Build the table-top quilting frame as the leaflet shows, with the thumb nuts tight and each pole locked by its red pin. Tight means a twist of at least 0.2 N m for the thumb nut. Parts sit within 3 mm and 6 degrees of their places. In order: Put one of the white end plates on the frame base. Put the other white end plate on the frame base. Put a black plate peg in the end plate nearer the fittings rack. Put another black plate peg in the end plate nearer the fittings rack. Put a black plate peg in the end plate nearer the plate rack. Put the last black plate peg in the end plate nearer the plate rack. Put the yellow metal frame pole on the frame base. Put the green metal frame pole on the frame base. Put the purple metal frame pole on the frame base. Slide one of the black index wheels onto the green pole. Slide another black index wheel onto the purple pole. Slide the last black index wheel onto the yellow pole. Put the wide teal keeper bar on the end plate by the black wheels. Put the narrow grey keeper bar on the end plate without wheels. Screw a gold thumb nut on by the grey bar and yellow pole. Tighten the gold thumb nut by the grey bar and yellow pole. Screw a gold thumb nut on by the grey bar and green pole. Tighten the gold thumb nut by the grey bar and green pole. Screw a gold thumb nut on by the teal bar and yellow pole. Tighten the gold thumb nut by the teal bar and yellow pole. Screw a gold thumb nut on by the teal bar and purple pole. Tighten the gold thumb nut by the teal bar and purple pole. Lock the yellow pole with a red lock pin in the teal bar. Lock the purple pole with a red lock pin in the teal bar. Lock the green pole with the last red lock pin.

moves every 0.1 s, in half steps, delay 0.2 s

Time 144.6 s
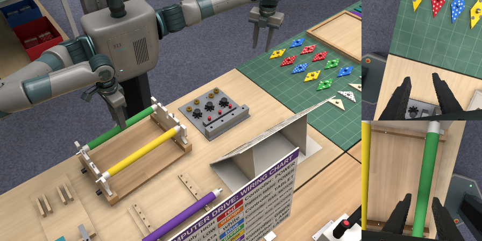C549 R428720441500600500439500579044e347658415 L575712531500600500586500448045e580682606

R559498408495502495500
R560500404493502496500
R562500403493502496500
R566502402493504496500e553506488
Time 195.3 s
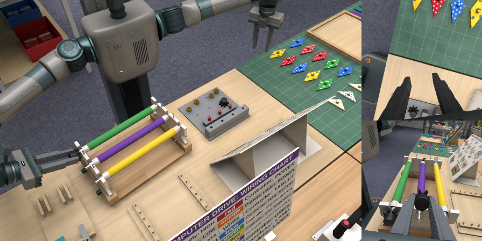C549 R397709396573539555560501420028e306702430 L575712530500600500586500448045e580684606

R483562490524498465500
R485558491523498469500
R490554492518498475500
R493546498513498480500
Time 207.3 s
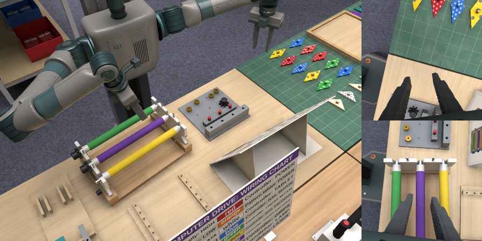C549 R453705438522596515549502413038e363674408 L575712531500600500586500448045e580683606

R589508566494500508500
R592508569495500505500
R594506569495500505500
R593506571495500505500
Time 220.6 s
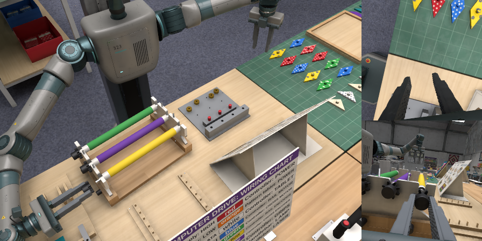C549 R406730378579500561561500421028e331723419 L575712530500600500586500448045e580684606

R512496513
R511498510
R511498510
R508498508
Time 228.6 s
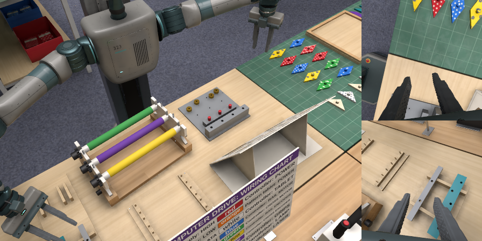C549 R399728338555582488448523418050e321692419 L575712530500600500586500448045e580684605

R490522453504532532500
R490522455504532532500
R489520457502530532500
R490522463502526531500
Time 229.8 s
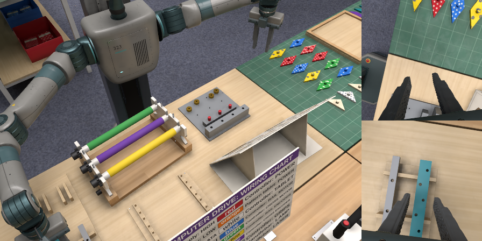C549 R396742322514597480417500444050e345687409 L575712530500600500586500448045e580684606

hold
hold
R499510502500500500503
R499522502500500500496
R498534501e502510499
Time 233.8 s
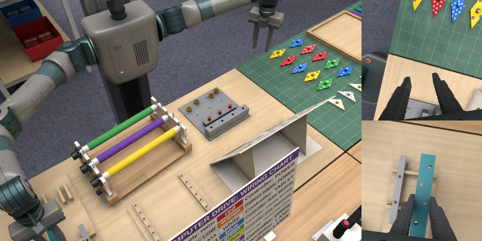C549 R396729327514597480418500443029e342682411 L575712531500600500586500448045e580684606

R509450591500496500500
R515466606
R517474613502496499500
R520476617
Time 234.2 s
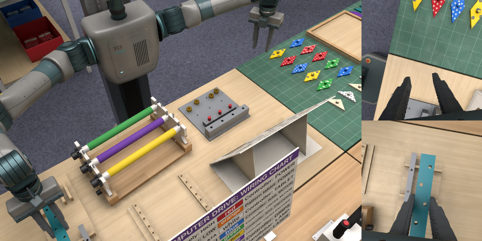C549 R397718339514597479419499442029e335677414 L575712530500600500586500448045e580684606

R520478619504496499500e458492523
R520476617
R518476617502496499500
R518474617502496499500
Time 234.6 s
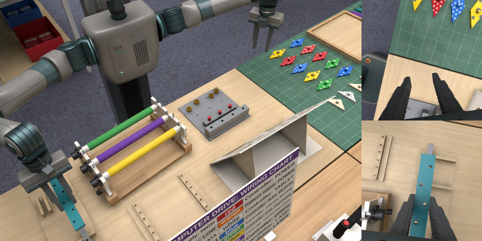C549 R400714358514597480420499441029e326677418 L575712530500600500586500448045e580684606

R518474617
R518480617
R513490614502498499500
R509502605
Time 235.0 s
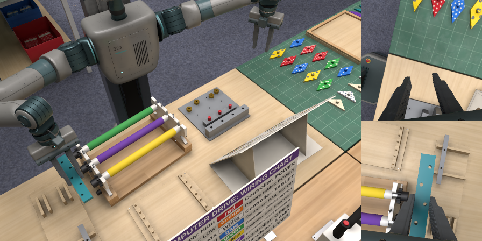C549 R403710377514597480421499439029e321675422 L575712531500600500586500448045e580684605

R503510592
R502516570
R501522551e487502507
R500526533
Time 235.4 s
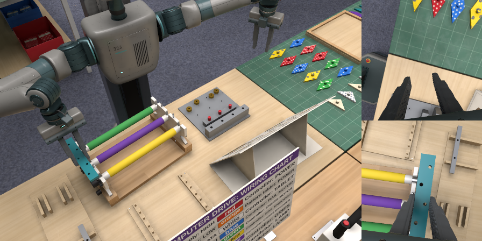C549 R404710393514597480421499439029e318675424 L575712531500600500586500448045e580684605

R499528521
R499528511
R497526505
hold
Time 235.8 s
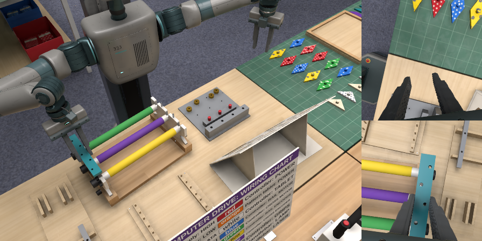C549 R405714399515597481421500439029e315676425 L575712530500600500586500448045e580684605

R497508503
hold
hold
hold
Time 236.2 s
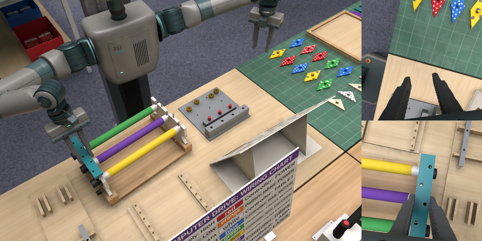C549 R404717399515597481421500439029e315677425 L575712530500600500586500448045e580684605

R498502501
R496506501
R496508501
R497508503
R499508502
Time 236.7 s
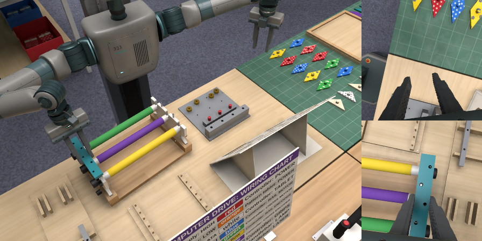C549 R404718399515597481421500439029e314678425 L575712530500600500586500448045e580684605

R499506502
R499506502
R499506502
hold
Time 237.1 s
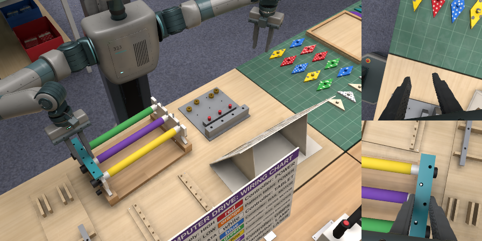C549 R404720399515597481421500439029e314678425 L575712530500600500586500448045e580684605

hold
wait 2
R498502501
R496506501
R496510501
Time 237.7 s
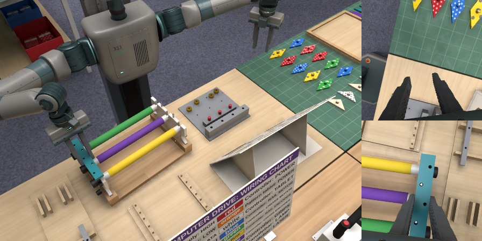C549 R404721399515597481421500439029e314679425 L575712530500600500586500448045e580684605

R496512501
R498512501
R498510501
R498508501
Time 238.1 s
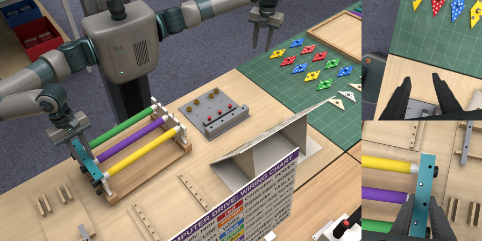C549 R404722399515597481421500439029e313680426 L575712530500600500586500448045e580684605

R498506501
R498506501
hold
R499502502
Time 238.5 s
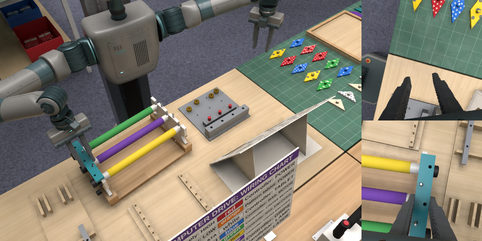C549 R404724399515597481421500439029e313680426 L575712530500600500586500448045e580684605

hold
hold
R498500501499500498515
R498498501
hold
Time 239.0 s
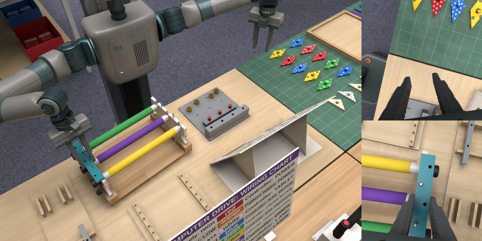C549 R404724399515597481421500439029e313681425 L575712531500600500586500448045e580684605

hold
hold
hold
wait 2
R499486502
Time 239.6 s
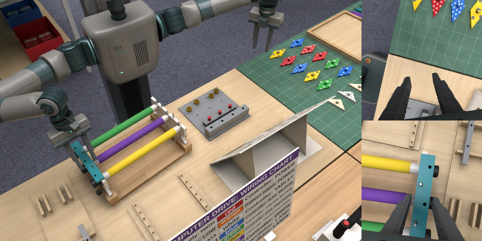C549 R404724399515597481421500439044e313681426 L575712530500600500586500448045e580684605

R499472502
R498458501
R499452498
R500452492
R503458481500500500503
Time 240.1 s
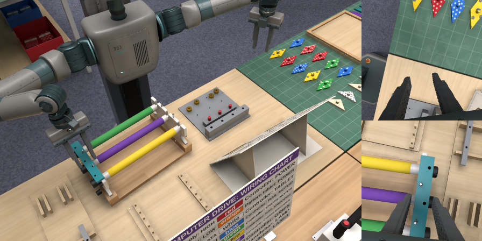C549 R404721399515597481421500439044e313680426 L575712530500600500586500448045e580684605

R506470459e524482488
R510480435500500500495
R514486412
R517492398500500500495
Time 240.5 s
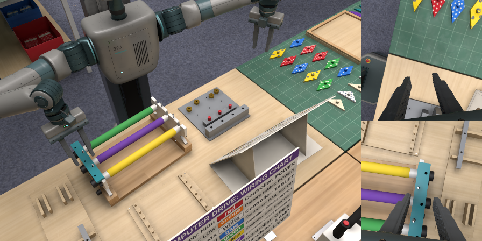C549 R405714396515597481421501438047e316677424 L575712531500600500586500448045e580684605

R517494392
R517498392498500501500
R514510395
R511524400496502501500e545504476
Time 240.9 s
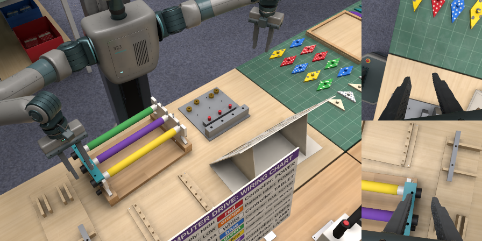C549 R408712380515597482421501438041e322676421 L575712530500600500586500448045e580683606

R508542403498504501500
R506552403498506501497
R504560404498506499507
R506562403496506499500
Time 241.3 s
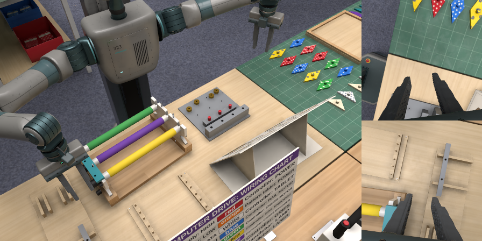C549 R410716363515597482421501439041e330676416 L575712530500600500586500448045e580683606

R505562408496506499500
R506564412496506501500
R503564423
R502562435498504501503
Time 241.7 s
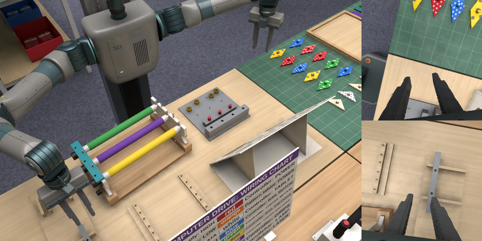C549 R411726347514597481419501442038e338680413 L575712530500600500586500448045e580683606

R498560453
R498552469498502499496
R498544484
R500530494
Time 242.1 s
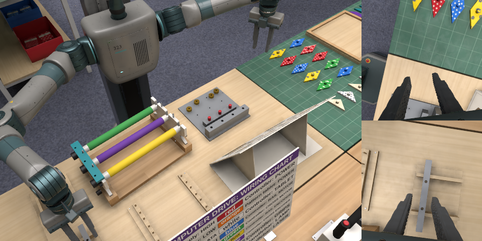C549 R412736335514597481417501444041e345684410 L575712530500600500586500448045e580683606

R499518498
hold
hold
hold
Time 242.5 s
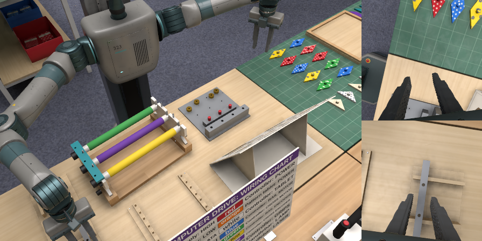C549 R412743333514597480417500444037e346687409 L575712531500600500586500448045e580683606

R499508502500500500503
R499520502500500500496
R499530502
R496532501
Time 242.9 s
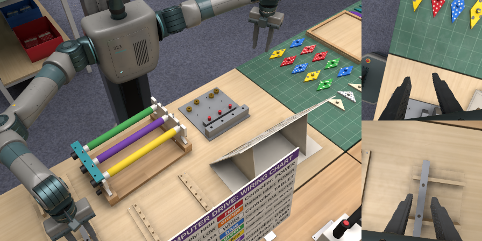C549 R412743333514597480417500444040e346688409 L575712531500600500586500448045e580683606

R496530501
R496526501
R498524501
R498524501500500500497
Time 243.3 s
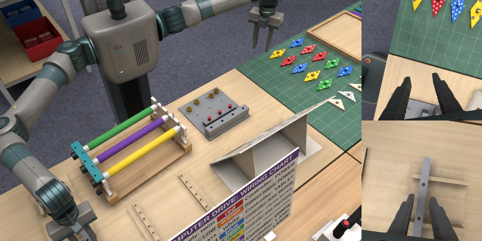C549 R412748333514597480417500444033e345690409 L575712530500600500586500448045e580683606

R497522503500500500507e504504499
R497518503
hold
hold
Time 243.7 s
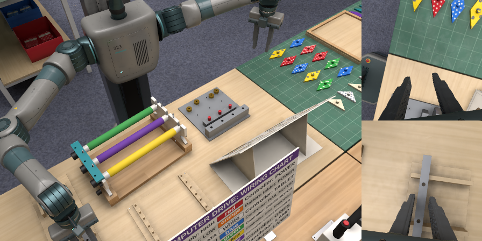C549 R412753333514597480417500444030e345692409 L575712530500600500586500448045e580683606

R498500501
hold
hold
hold
hold
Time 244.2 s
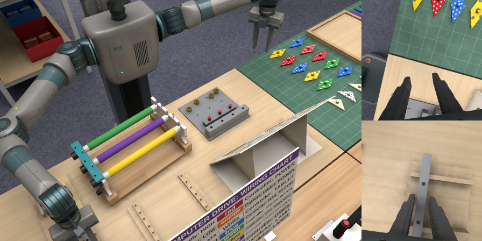C549 R412754333514597480417500444030e345692409 L575712531500600500586500448045e580684606

hold
R499498502500500500470
hold
hold
hold
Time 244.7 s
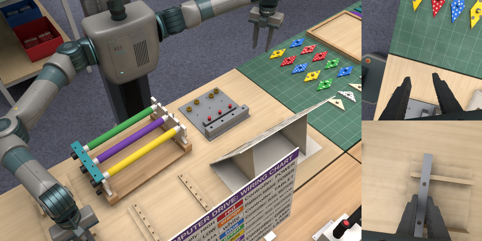C549 R412754333514597480417500444017e345692409 L575712530500600500586500448045e580684606

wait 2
R499486502
R499474502
R500462500
R501458502
R502454506
R503448512500498500500
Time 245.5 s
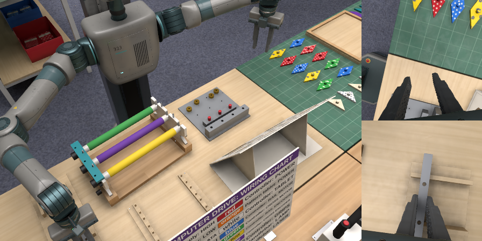C549 R412751333514597480417500444017e345691409 L575712530500600500586500448045e580684606

R508430516
R512412524
R516396531
R520390536
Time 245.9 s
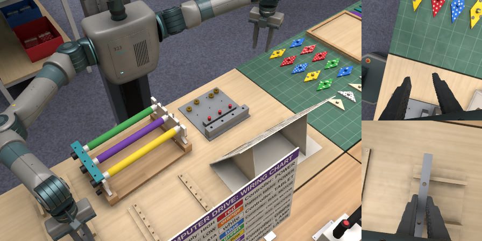C549 R412743334514597480418500443017e345687410 L575712530500600500586500448045e580684606

R522398544500498500500
R527414555
R537438571
R549456584502498499500
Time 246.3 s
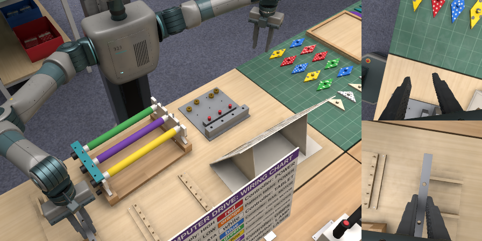C549 R416726340514597480418500443017e346679410 L575712531500600500586500448045e580684606

R558470595502496499500
R561476600e508480500
R562480604
R560480604502498499500
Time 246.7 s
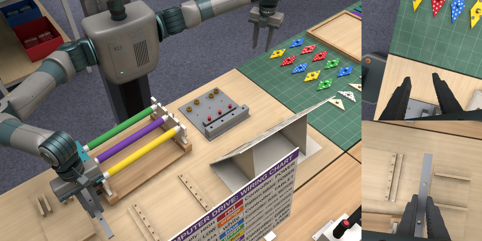C549 R423717352514597480419500442017e345676411 L575712531500600500586500448045e580684606

R559480607502496499500
R558480605
R558478605
R558478605502496499500
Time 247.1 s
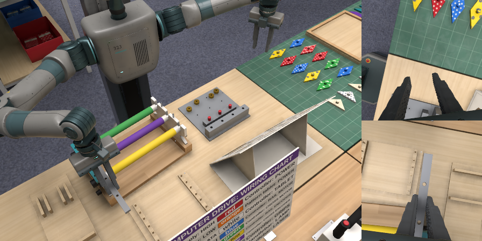C549 R434714369515597480419500441017e347672411 L575712531500600500586500448045e580683606

R556478605
R557480607e547470498
R555482608500498500500
R555488610
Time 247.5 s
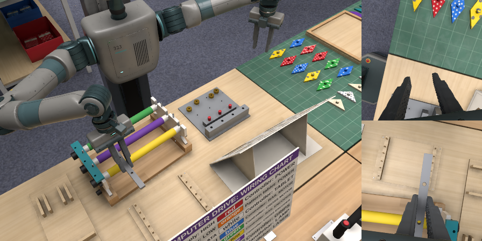C549 R444711386515597481421500439017e352669411 L575712531500600500586500448045e580683606

R551492609
R545496610
R541498611
R539498610
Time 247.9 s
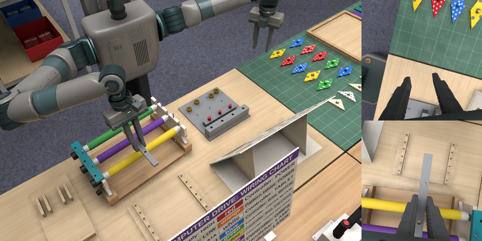C549 R453709404515597480421500439017e361664411 L575712531500600500586500448045e580683606

R539500610
R541500611e573470510
R544500613
R544500613
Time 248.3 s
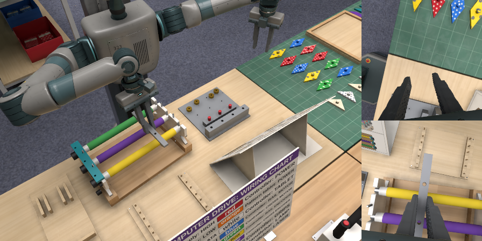C549 R460709423515597480421500439017e370660411 L575712531500600500586500448045e580683606

R542504605
R539508593
R532514574
R523520558
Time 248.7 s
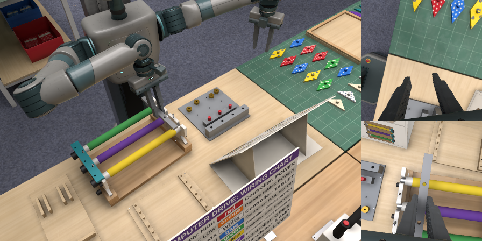C549 R468709441515597480421500439017e384654414 L575712531500600500586500448045e580683606

R514526540
R508530525
R504528514
R502524508
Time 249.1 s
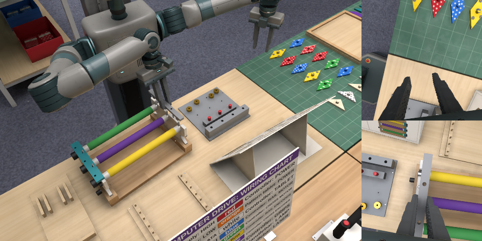C549 R473712452515597481421500439017e394653416 L575712531500600500586500448045e580683605

R499516504
hold
hold
hold
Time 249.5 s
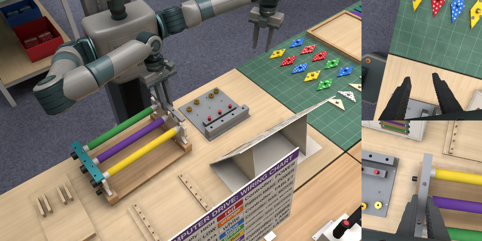C549 R474717453515597481421500439017e396655415 L575712531500600500586500448045e580683606

hold
hold
hold
R496498499
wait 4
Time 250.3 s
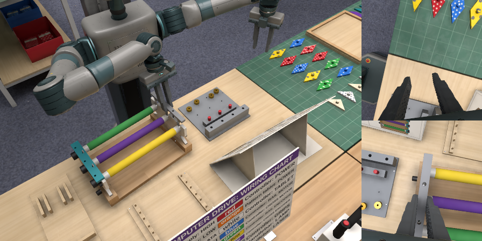C549 R474717453515597481421500439017e396655415 L575712531500600500586500448045e580683606

R497502503
R497506503
R497508503
R497508503
R497508503
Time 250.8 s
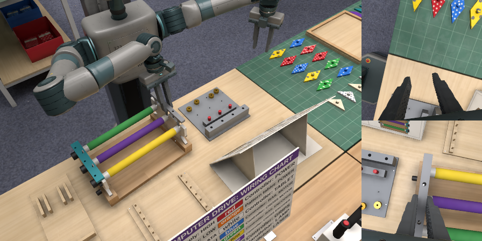C549 R473718453515597481421500439017e396656415 L575712531500600500586500448045e580683606

R496506501
R498506501
R498504501
hold
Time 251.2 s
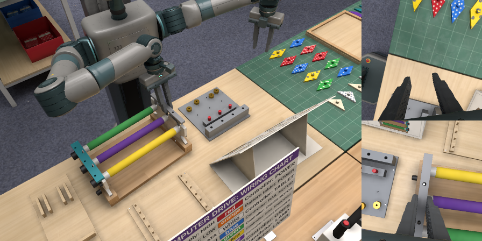C549 R473720454515597481421500439017e396656415 L575712531500600500586500448045e580683606

hold
hold
R497504503
R497508503
R496512501
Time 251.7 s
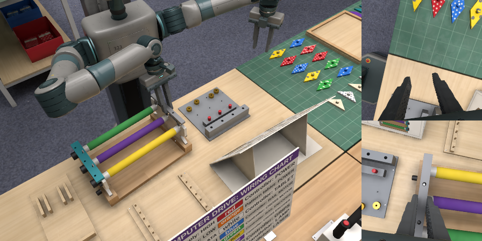C549 R473720454515597481421500439017e396657415 L575712531500600500586500448045e580683606

R496512501e501504498
R496512501
R496510501
R496508501
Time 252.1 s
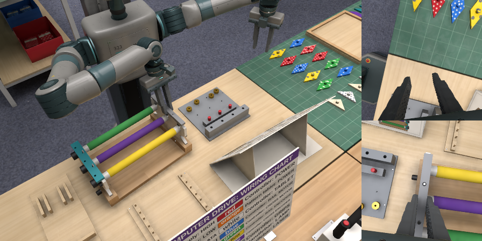C549 R473722454515597481421500438017e396658414 L575712531500600500586500448045e580683606

R498506501
R498506501
R499506502
R497504503
